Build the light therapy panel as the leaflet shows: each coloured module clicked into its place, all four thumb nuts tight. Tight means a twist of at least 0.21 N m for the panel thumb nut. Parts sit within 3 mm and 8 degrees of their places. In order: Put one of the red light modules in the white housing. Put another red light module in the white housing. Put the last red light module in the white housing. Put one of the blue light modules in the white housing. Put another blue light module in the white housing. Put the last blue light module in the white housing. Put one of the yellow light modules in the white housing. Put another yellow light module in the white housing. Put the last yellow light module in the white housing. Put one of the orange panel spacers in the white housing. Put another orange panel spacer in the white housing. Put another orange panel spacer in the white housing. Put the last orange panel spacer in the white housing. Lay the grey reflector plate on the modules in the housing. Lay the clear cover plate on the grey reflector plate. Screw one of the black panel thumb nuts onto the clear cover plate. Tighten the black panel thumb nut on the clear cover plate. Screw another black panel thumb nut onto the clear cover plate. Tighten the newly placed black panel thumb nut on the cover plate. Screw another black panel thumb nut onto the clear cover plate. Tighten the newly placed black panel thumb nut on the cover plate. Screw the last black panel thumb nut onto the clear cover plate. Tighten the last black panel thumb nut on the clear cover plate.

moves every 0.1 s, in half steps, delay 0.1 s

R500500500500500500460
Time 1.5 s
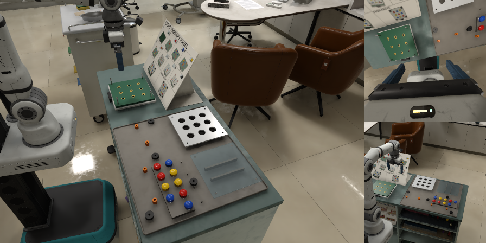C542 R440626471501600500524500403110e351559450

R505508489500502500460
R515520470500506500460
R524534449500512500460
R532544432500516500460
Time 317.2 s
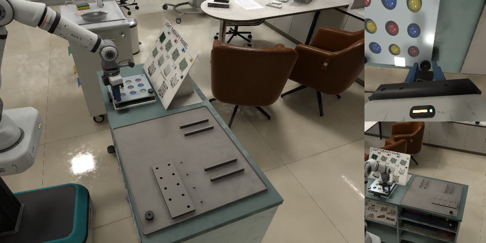C542 R427680486501600501562500422036e354571459

R500500500500390500500
R500500498500388500500
R500500500500388500500
R500500500500390500500
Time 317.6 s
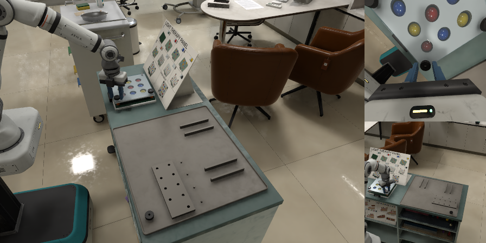C542 R429680489499600501600501505036e355571460

R500500500500390500500
R500498500500388500500
R500498500500388500500
R500498500500390500500
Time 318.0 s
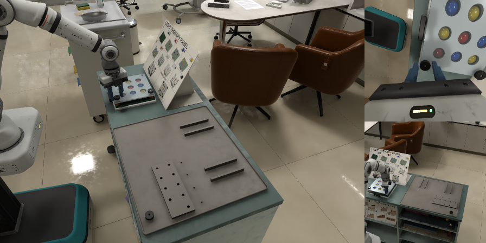C542 R429680492498600501571501570036e355571460

R500500498500414500500
R500500498500458500500
hold
hold
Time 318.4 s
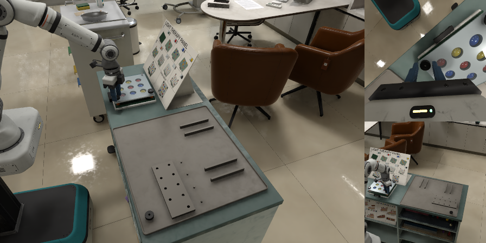C542 R428680494498600499519501598036e355571460

R500498500502502500464
hold
R500500500500500500500
hold
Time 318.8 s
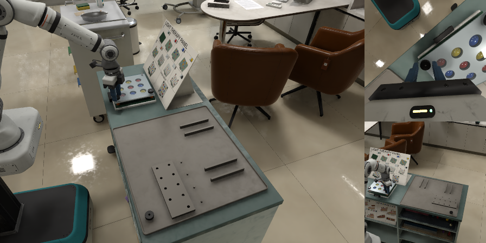C542 R428680494498600500519500598033e354571460

hold
hold
R500500500500508500500
R498500500500546500500
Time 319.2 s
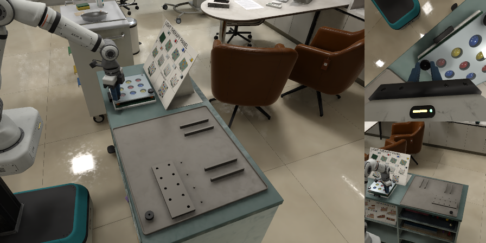C542 R428680494498600500519500598026e355571460

R498502500500588500500
R500502500500608500500
R500502500500610500500
R500502500500610500500
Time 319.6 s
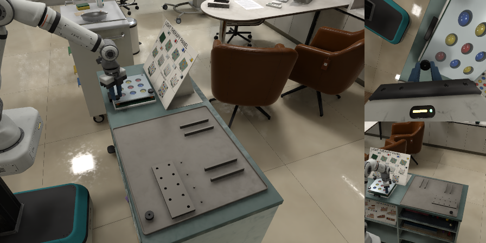C542 R429680492499600501568500574025e355571460

R500502500500612500500
R498502500500612500500
R498504500500610500500
R498504500500610500500
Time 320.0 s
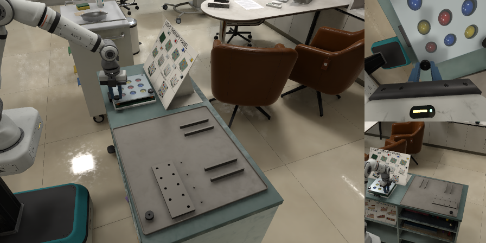C542 R429680488500600502599500489025e354570459

R498502500500612502500
R498504500500612502500
R498504502500612500500
R498504502500610500500
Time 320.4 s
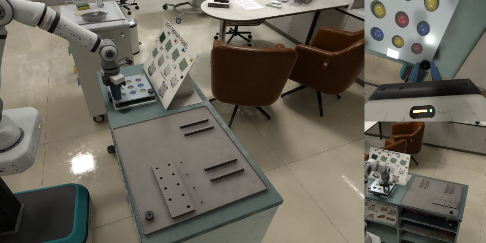C542 R427680486501600501566500425025e354570459

R498504502500610500500
R498504502502612500500
R498504502502612500500
R498504504502610502500
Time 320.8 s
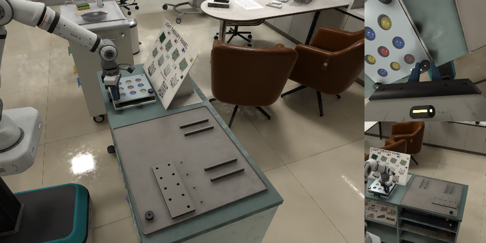C542 R424680487502600500489500401025e354570459

R500504504502610502500
R500504502502612500500
R500504502500612500500
R500504502500610500500
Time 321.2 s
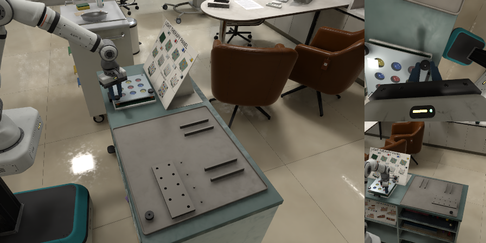C542 R421680489501600499419500442025e354570460

R500504502500610500500
R500504502500612500500
R500504502500612500500
R500504502500610500500
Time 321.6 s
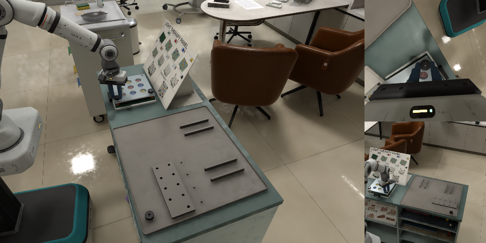C542 R422680493500600498402500521025e354571460

R500504500500604500500
R500502500500566500500
hold
hold
